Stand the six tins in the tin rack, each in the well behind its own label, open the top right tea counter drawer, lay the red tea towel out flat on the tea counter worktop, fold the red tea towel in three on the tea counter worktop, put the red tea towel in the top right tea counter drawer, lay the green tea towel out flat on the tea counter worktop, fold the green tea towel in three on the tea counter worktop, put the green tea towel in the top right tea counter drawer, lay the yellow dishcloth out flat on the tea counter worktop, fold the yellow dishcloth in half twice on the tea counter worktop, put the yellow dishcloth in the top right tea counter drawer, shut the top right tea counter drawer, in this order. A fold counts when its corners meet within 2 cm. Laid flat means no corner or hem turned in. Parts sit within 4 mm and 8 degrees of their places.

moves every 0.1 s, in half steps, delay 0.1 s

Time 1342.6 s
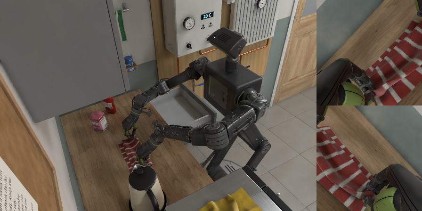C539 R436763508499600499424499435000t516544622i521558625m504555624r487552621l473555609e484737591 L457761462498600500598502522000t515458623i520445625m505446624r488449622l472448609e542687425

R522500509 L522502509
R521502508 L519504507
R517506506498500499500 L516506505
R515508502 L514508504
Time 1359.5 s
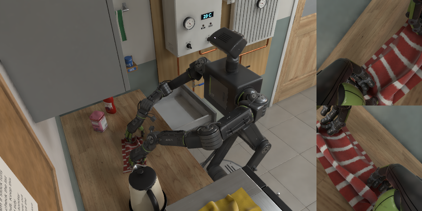C539 R441771509500600500417500444063t515509624i521587625m504587625r487585622l472586609e487742592 L447769463499600500600501501018t515468623i521436625m504435625r488440622l472438610e536694431

Ri500499500m499502501
Ri500498500
Rm500501501
Ri500497500m500500501
R502496501500500500500
R503490502501500498500i500497500m500500501
R503486502502502497500t500502500r500495500l500496500
R503478499t501509499i500496500m500497499 L506508499
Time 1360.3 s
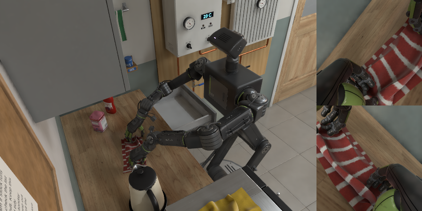C539 R441770510500600500417500445061t515509624i521584625m504587626r487585622l472586609e487741592 L447769463499600499600501501018t515469623i521436625m504435625r488440622l472438610e536694431

R501474498t500504500m500495499r500497500l500498500
R498474496t500501500m500495500
R495478492t500507500i500495500m500498500r500497500l500497500
R491486487t500501500i500498500m500498500l500497500
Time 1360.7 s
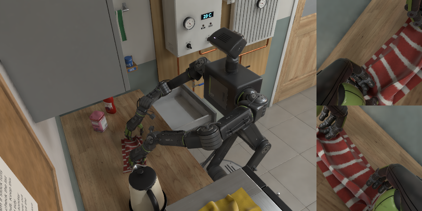C539 R441766509501600500416501445052t515514624i521580625m504582625r487580622l473583609e485740590 L447769463499600499600501501018t515469624i521436625m504435625r488440622l472438610e536694431

R487492483t500509500i500490500m500488500r500495500l500494500
R488496481t500503500i500495500r500495500l500495500
R492500483t500503500i500495500m500495500r500495500l500495500
R496506491t500503500i500496500m500497500r500495500l500495500
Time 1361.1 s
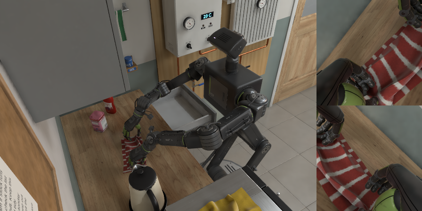C539 R438765506501600500416501445036t515521624i521572625m504571625r487574622l473576609e484739586 L447769463499600499600501501018t515469624i521436625m504435625r488440622l472438610e536694431

R499514497r500496500l500496500
R502522501t500507498i500496499m500497499r500494500l500494500
R502524501t501518496i500491498m500494499r500493500l500494500
R502524501t500502500i500499500m500499500r500496500
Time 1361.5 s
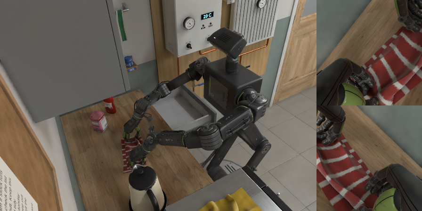C539 R437768505501600500416501445026t515527623i521567625m504569625r487568622l473570609e485740586 L447769463499600499600501501018t515469624i521436625m504435625r488440622l472438610e536694431

R503518499t499494502i500503501m500501501r500503500l500503500
R501508498
Rt500494501
Rt500495501i500503501m500502501
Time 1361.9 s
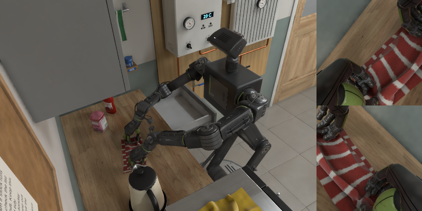C539 R437771505501600500416501445025t515528624i521567625m504567625r487569622l473571609e486741586 L447769463499600499600501501018t515469624i521436625m504435625r488440622l472438610e536694431

Rt500495501m500503501
Rt500495501
Ri500502500
Rt500495500
R504506500m500502500
hold
Rm500503500
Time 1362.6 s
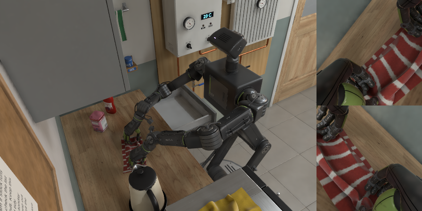C539 R437771505501600500416501445030t515524624i521569625m504569625r487569622l473571609e486741586 L447769463499600499600501501018t515469624i521436625m504435625r488440622l472438610e536694431

R502506501t500499500i500499500m500501500r500495500l500495500
Rt500508499i500496499m500498500
Rt501516496i500492498m500496499
R503506502t502522494i500489497m500494499l500498500
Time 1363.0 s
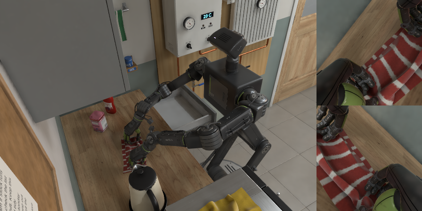C539 R437771505500600500416500445022t515530623i521566624m504567624r487565622l473567609e486741586 L447769463499600500600501501018t515469624i521436625m504435625r488440622l472438610e536694431

Rt501514496i500492498r500498500l500498500
Rt500502500i500498500m500499500r500497500l500497500
Rt499494503i500501501m500500501r500497500l500497500
Rt499493503i500502501r500497500l500497500
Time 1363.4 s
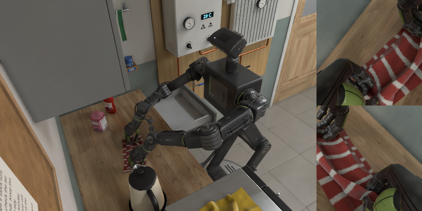C539 R437772505500600500416500445007t516540621i521560623m504563623r487562622l473564609e486741587 L447769463499600499600501501018t515469624i521436625m504435625r488440622l472438610e536694431

Rt499493503i500503502
Rt500495501m500500501r500498500l500498500
R502506501500500500500t500496501
R502506501499500502500r500498500l500498500
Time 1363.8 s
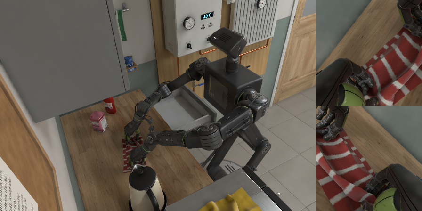C539 R437771505500600500417500445013t515533623i521559624m504563624r487559622l473561609e486741587 L447769463499600499600501501018t515469624i521436625m504435625r488440622l472438610e536694431

R503506502t500498501m500500501
Rt500497501
R503508502
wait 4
R506508501t500496501i500504501m500502501r500503500l499503500
R508508503t500493501i500507501m500505501r500509500l499509500
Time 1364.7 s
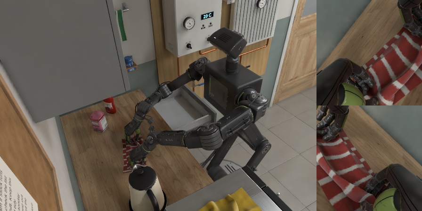C539 R437771505499600499417499445014t515533623i521560625m504563625r487559622l473560609e486742587 L447769463499600500600501501018t515469624i521436625m504435625r488440622l472438610e536694431

R510508504t500493501i500508501m500505501r500510500l500509500
Rt500489501i500510501m500508501r500509500l500509500
R507508504t500489501i501509501m500508501
R507508504t500486501i501511500m500510501r500505500l500505500
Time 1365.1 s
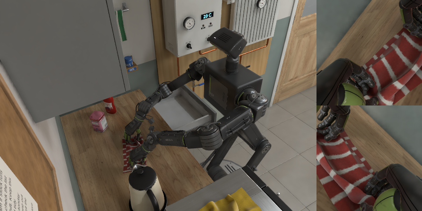C539 R438771505499600499417499445025t515528623i521568625m504568625r487570622l472572609e487742588 L447769463499600499600501501018t515469624i521436625m504435625r488440622l472438610e536694431

R508508505t500487501i501510500m500508501
Rt499485501i500510500m500509501r500504500l500504500
R508508503502500501500t499485501i500507500m500508501l500503500
R510508504t500483501i500507501m500509501r500504500l500504500
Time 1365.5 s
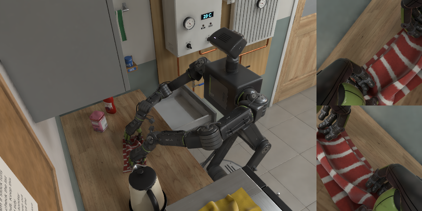C539 R439771505498600499416498445042t515521624i521579625m504576625r487575622l473576609e487742588 L447769463499600500600501501018t515469624i521436625m504435625r488440622l472438610e536694431

R510508506t500484501i500501501m500508501l500503500
R507508507t499484500i500499500m500507500r500504500l500504500
R507508507501500498500t498485500i500497500
R508510505t497485499i500501500m500505500r500504500l500504500
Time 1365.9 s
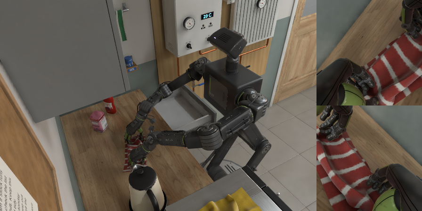C539 R440771506499600499416498445054t518513624i521580625m504584625r487579622l473581609e487742589 L447769464499600500600501501018t516469624i521436625m504435625r488440622l472438610e536694431

R507508507t496486499i500501500
R507508507t495491500i500499500m500504500r501500500l500499500
Rt497508500i500494499m500498500r500496500l500496500
Rt499527496i499486498m500492499
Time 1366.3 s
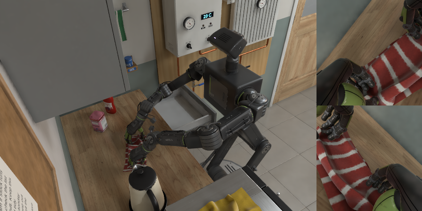C539 R441771506499600499416499445058t517510624i521579625m504586625r488579622l473581609e487743589 L447769464499600500600501501018t516469624i521436625m504435625r488440622l472438610e536694431

Rt501542489i499480496m500487498
R502508501t502535489i499482496m500487498r500496500l500496500
Rt501514496i500489498m500489499r500492500l500491500
Rt499495504i500497501m500493501r500490500l500489500
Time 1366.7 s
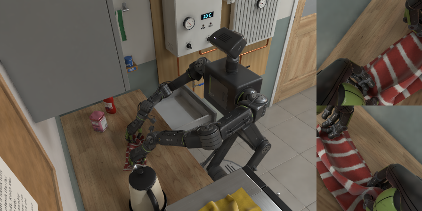C539 R440772506499600499417498445005t518547616i520561622m504572623r487573622l473575609e487743589 L447769464499600500600501501018t516469624i521436625m504436625r488440622l472438610e536694431

Rt498489505i500499501m500497501r500491500l500491500
Rt499490504i500500501m500498501r500493500l500494500
Rt499492503i500501501r500495500l500496500
Ri500502501
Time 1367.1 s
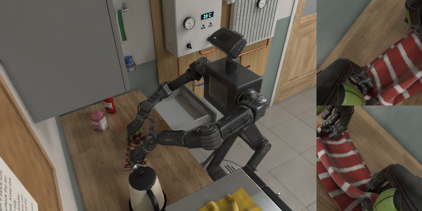C539 R441772506498600499417498445014t516535622i520559624m504569624r487563622l473565609e488743589 L447769464499600500600501501018t516469624i521436625m504436625r488440622l472438610e536694431

Rt499496502m500499501l500498500
Rr500499500
Rt500496501
Rm500498501r500499500l500499500
hold
Rt499496501i501501501m500499500
hold
Ri500502501 L505504496
R505502503t499494501i500505501m500501501r500505500l499505500 L505498496
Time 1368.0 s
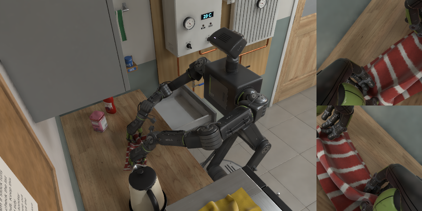C539 R440771506498600499417498445018t516532623i521561625m504568625r487561622l473563609e487743589 L447769464499600500600501501018t516469624i521436625m504435625r488440622l472438610e536694431

R503498502i500506501m500500501r500506500l500506500 L505488496
R503498502i500506500r500507500l500507500 L504478498r500501500
R504498500t500503501i500499500m500495500r500499500l500499500 L503470499r499500500
Rt500501500i500499500m500497500r500495500l500495500 L503468502t500503500i500498500m500498500r500496500l500496500
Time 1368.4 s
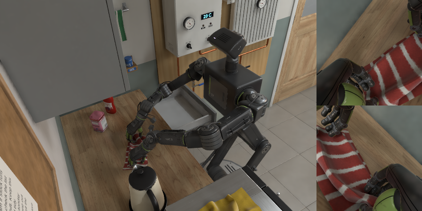C539 R441771506499600499417499445024t515528624i521566625m504567626r487567622l473569609e487743590 L447766463500600499600500501020t515470624i521435625m504435625r487440622l472438610e537692430

Rt501508498i500495499m500498499r500494500l500494500 L503474502t500506500i500495500m500495500r500490500l500491500
R502498501t502517495i500491498m500496498r500495500l500495500 L504482500t500506500i500495500m500494500r500490500l501491500
Rt502522493i499488497m500494498 L507490500t500505500i500495500m500495500r500492500l500492500
L508492498
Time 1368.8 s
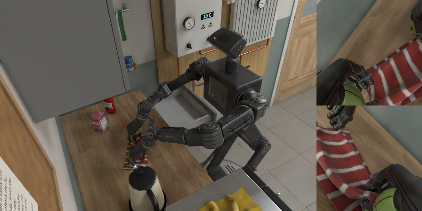C539 R441771506499600499417499445003t516542621i521558624m504562624r487560622l473562609e487743590 L448762463500600499600500501032t515476624i521429625m504429625r487429622l473428610e537690429

Ri500493498m500496499r500498500l500498500 L508492498t500503500i500498500m500498500r500497500l500497500
Rt501510496l500498500 L507492500
R503494499t501511496i500491497m500497500r500497500l500498500 L507494500t500503501i500498500m500498500r500498500l500498500
R503486499l500498500 L507494500
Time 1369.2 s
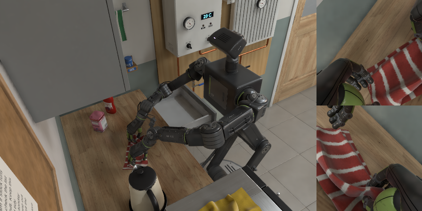C539 R441771506499600500417499445001t517543621i521558624m504559624r487558622l473560609e487742590 L449761463500600499600500501038t515480624i521427625m504427625r487426622l472425610e538689428

R503480499t501512495i499490497m500497499 L507492500t500502500i500498500m500498500r500498500l500498500
R503476499m500496499r500498499l500498500 L507492500
R502478501i499489497 L507492500
Rt501513495i500489496r500498500
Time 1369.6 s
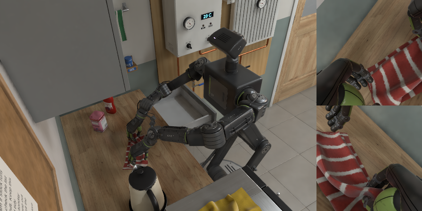C539 R441767506499600499417499445000t517543621i521558625m504558624r487556621l473557609e486741589 L450760463500600499600500501041t515481624i521425625m504425625r487424622l472423610e539689427

Ri500488496m500496499l500499500
R503498499t501514495r500498500l500499500
Rt501515494l500498500
Ri499487495m500495498
Rr501498500
R503500499
R503506499
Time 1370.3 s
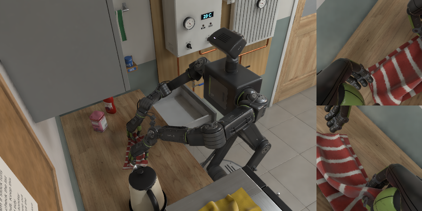C539 R441767506499600499417499445000t517543622i522558625m504558625r487554622l473555609e486741589 L450760463500600499600500501042t515482624i521425625m504425625r487424622l472423610e539689427

R502514501
R501516506
R501512506
R501504503t500506497i499493497m500499499r499503500l499503500
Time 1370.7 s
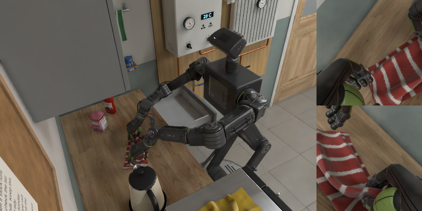C539 R441770507499600500417499445000t517543622i522558625m504558625r488553622l473555609e487742590 L450760463500600499600500501042t515482624i521425625m504425625r487424622l472423610e539689427

Rt498494501i499501499m500503500r500508500l500506500
Rt498487502i500505500m500506501r500508499l500506500
Rt498486503i500506501m500506501r500508500l500507500
R502498501t499491502m500503501l500506500
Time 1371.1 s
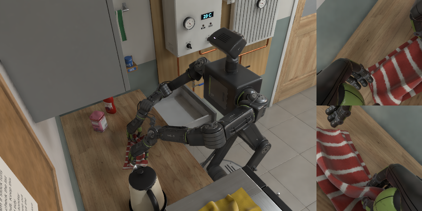C539 R440770507499600499417499445012t515535623i521561625m504562625r488561621l473561609e487742590 L450760463500600499600500501042t515482624i521425625m504425625r487424622l472423610e539689427

Rt500497500i500501500
hold
Rt500494500i500507500m500507500r500507500l500507500
Rt500493500l500507500
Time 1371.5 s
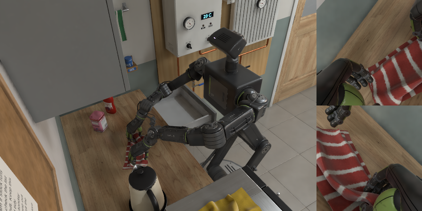C539 R440770507499600499417499445020t515529624i521564625m504564626r487565622l473566609e487742590 L450760463500600499600500501042t515482624i521425625m504425625r487424622l472423610e539689427

Rl500506500
hold
hold
hold
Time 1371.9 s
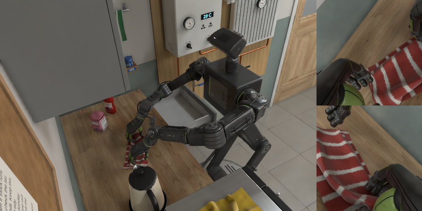C539 R440770507499600499417499445033t515523624i521571625m504571625r487571622l473574609e487742590 L450760463500600499600500501042t515482624i521425625m504425625r487424622l472423610e539689427

Rt500499500i500501499m500501499r500502500l500501500
R503494499
R502488501i500501500m500501500
R500484504
R497486508
R500490504
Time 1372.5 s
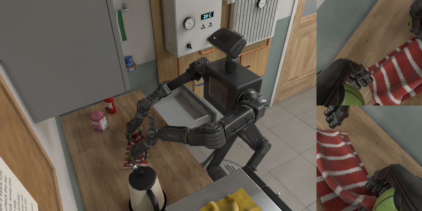C539 R440768508499600500416499445035t515522624i521572625m504572625r487573622l473574609e487741590 L450760463500600499600500501042t515482624i521425625m504425625r487424622l472423610e539689427

hold
hold
Rt500502500i500498500m500497500r500497500l500499500 L503498499
Rt500504500i500495500m500495500r500494500l500496500
Rt500504500i500495500m500495500r500494500
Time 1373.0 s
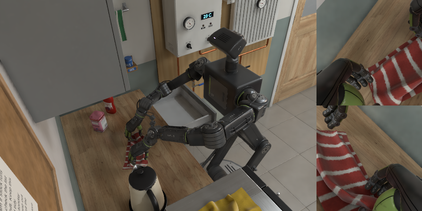C539 R440768508499600499417499445033t515523624i521571625m504570625r487571622l473574609e487741590 L450760463500600499600500501042t515482624i521425625m504425625r487424622l472423610e539689427

Rt500504500i500496500l500496500
Rt501504499i500498499r500495500l500493500
Rt500499500i500499500r500498500l500496500
Rt500503499i500497499m500498499r500495500l500494500
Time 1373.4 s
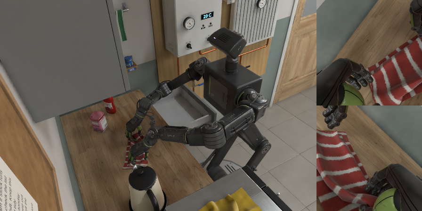C539 R440768508499600499417499445023t515528624i521566625m504566625r487565622l473567610e487741590 L450760463500600499600500501042t515482624i521425625m504425625r487424622l472423610e539689427

Rt500498501i500501501m500499500r500498500l500498500
Rt500503500i500497500m500495500r500497500l500497500
Rt500503501i500497501
Rt500504500i500495500m500495500
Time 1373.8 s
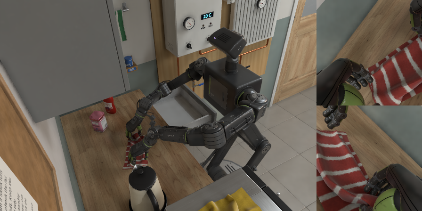C539 R440768508499600499417499445020t515529624i521564625m504563625r487561622l473563610e487741590 L450760463500600499600500501042t515482624i521425625m504425625r487424622l472423610e539689427

Rt500504500
Rt500506499i500496499r500495500l500495500
Rt500501500i500499500r500497500l500496500
Rt500504499i500497499m500498499r500495499l500495500
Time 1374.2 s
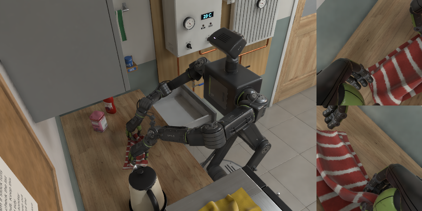C539 R440768508499600499417499445010t515534624i521559625m504559625r487558622l473560610e487741590 L450760463500600499600500501042t515482624i521425625m504425625r487424622l472423610e539689427

Rt500499500i500499500m500499500l500498500
Rt500503500i500496500m500495500r500494500l500494500
Rl500494500
Ri500496500m500495500r500495500l500494500
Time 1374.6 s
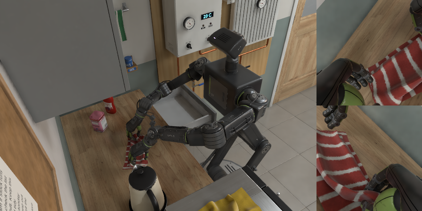C539 R440768508499600499417499445006t515536624i521556625m504556625r487553622l473554610e487741590 L450760463500600499600500501042t515482624i521425625m504425625r487424622l472423610e539689427

Rt500503500i500496500m500495500r500495500l500496499
Rt500503500i500496500m500495500
R501486503t500504501i500495500m500495500
R500472504500498500500t500505500i500494499m500495500
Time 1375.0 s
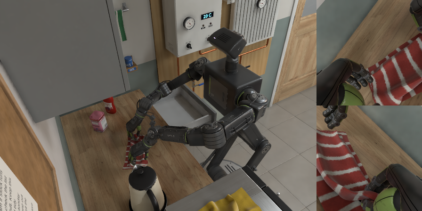C539 R440768508499600500417499445000t515537625i521553626m504551626r487547622l473549609e486741591 L450760463500600499600500501042t515482624i521425625m504425625r487424622l472423610e539689427

R498462503500496500500t500507499i500494498
R496462502500496500500t500511497i499493498m501496498
R495462504500496500500t501521493i498489496m501494497
R492462505500496500500t503529487i498484493m501492495
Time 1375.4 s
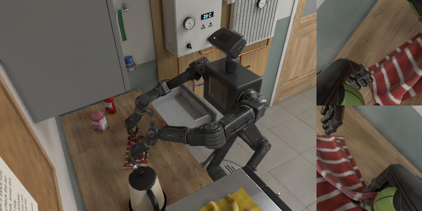C539 R439760509499600499418499443000t515538626i522552626m504548626r487547622l473549609e484738590 L450760463500600499600500501042t515482624i521425625m504425625r487424622l472423610e539689427

R493460503500496500500t503530487i498482493
R492462505
R495474504500498500500m502492496
hold
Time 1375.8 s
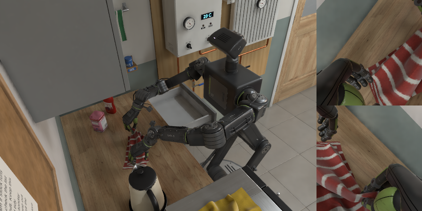C539 R436753510499600499419499441000t514540625i522553626m502548626r487547622l473549609e482734590 L450760463500600499600500501042t515482624i521425625m504425625r487424622l472423610e539689427

R503496499
hold
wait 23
L519498512501496503500t500498500i500501500r500501500l500501499
L534500521500490507500t500499500r500502500l500502499e510486492
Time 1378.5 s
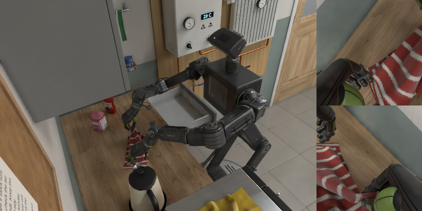C539 R436752510499600499419499441000t514540625i521553626m503548626r487547622l473549609e482734590 L450760463500600499600500502042t515482624i521425625m504425625r487424622l472423610e539688427

L537500523499488509500t501493499i500504499m500502499
L533502523500488507500t500498500i500503500m500503500r500503500l500502500
L528504520500488507500t500494500i500503500m500502500
L524506518499488509500t500500501m500503500r500502500l500502500
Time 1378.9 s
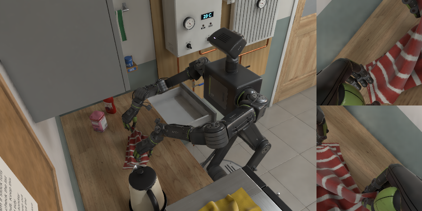C539 R436752510499600499419499441000t515540625i521553626m503548626r487547622l473549609e482734590 L457760468494600499599506510034t515477624i521428625m504427625r487427622l472426609e541687425

L518508516499488509500t500495500i500503500m500502500
L513510513500488507500t500501500i500501500m500502500r500501500
L508512510500490507500r500501500
L504516509497490508500
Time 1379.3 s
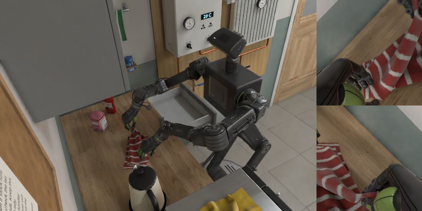C539 R436752510499600499419499441000t515540625i521553626m503548626r487547622l473549609e482734590 L460762471488599498597512519030t515475624i521431625m504430625r487429622l472427609e541691425

L500528507497492508500e489524510
L500536504497494508500e488528511
L501526503499498506500
L502508501
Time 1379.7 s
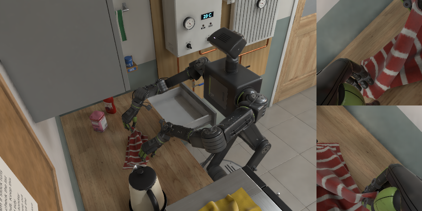C539 R436752510499600499419499441000t515540625i521553626m503548626r487547622l473549609e482734590 L459769472482598496595518524031t515476624i521430625m504430625r487429622l472427609e539695427

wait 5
Lt500501501
hold
hold
hold
